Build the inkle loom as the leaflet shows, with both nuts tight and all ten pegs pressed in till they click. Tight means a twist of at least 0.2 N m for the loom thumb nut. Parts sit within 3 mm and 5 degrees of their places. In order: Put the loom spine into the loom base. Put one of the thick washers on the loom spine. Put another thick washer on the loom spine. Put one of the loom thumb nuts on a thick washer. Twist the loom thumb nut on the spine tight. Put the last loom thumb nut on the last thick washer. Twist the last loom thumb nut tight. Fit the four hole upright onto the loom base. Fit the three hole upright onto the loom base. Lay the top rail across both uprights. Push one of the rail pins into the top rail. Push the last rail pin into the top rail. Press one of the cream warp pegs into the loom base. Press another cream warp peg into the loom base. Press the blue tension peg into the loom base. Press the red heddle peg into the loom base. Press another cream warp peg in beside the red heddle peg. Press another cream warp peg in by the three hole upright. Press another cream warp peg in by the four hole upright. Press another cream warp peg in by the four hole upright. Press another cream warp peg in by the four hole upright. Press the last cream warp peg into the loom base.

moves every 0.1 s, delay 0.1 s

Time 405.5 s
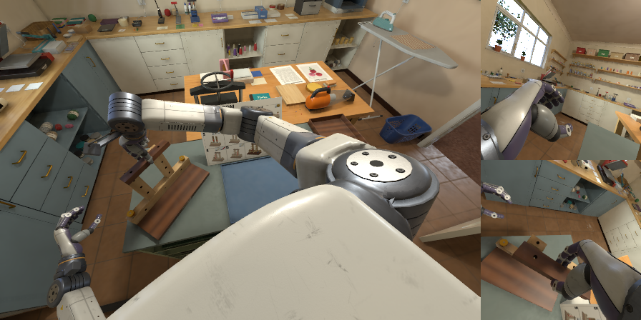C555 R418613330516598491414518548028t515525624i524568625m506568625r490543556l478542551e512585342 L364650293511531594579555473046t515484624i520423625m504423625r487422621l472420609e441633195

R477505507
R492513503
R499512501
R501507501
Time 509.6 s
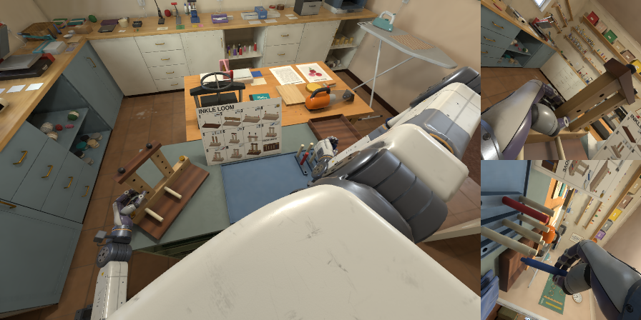C555 R604641364585529544454500589009t515535624i522560625m504559625r487554622l472556609e610550324 L401652316548509587588501452016t516469624i520439626m505438625r488438621l473441608e434632192

R442480524498507510500i499489496
R437496520497511517500t502516494
R436507514497514523500
R436516507497516526500
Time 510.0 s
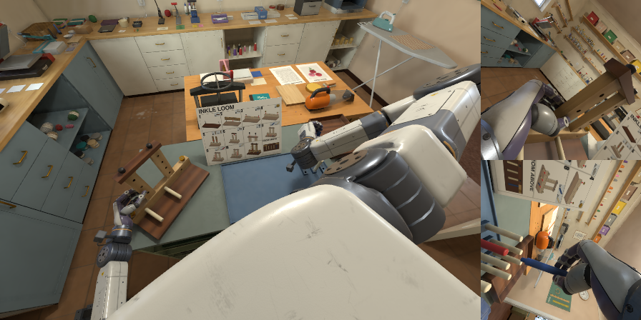C555 R580629373584541536462497592009t515535624i522560625m504559625r487554622l472556609e609552326 L401652316548509587588501452016t516469624i520439626m505438625r488438621l473441608e434632192

R437521499496517527500e474539520
R437524493496517527500e472537519
R439523488496517527500e471533516
R440523484495517527500
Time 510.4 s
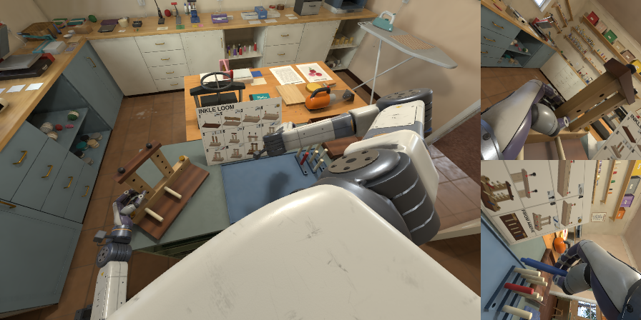C555 R555638372569571515486492599009t515535624i522560625m504559625r487554622l472556609e599568333 L401652316548509587588501452016t516469624i520439626m505438625r488438621l473441608e434631191

R443522483495516526500
R443521482496517527500
R443521481496517527500
R442521482495517527500
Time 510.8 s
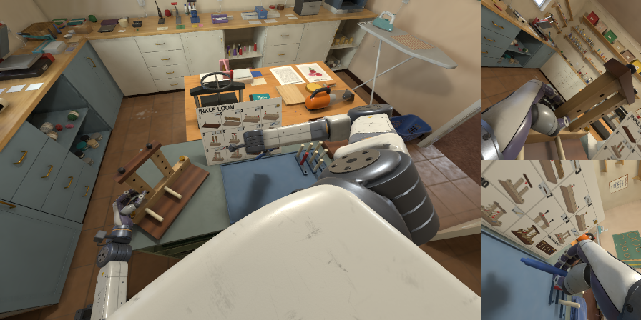C555 R530647364539592497512498599009t515535624i522560625m504559625r487554622l472556609e588581337 L401652316548509587588501452016t516469624i520439626m505438625r488438621l473441608e434632192

R441520484495517527500e477528498
R440520484496517527500e476528496
R439520484496517527500e477529493
R440522484496517527500e477531489
